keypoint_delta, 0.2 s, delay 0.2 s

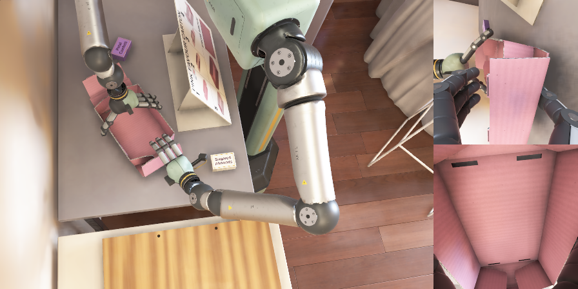R -190 1242 606, 16 98 -12, 81 -7 58, 126, tips 0 -102 125, 23 105 126, 0 101 129, -23 101 130. L -76 1211 481, -54 39 75, 22 92 -31, 83, tips 0 53 145, 23 -47 147, 0 -47 147, -23 -48 147. Base. Camera 1285, 8 92 39, 100 -8 0

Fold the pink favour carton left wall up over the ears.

R502502500500500500500499499t500500500i500497502m500500500r500499501 L499493508496486505503510495t500492501i500500500m500500500r500500500 B500500500
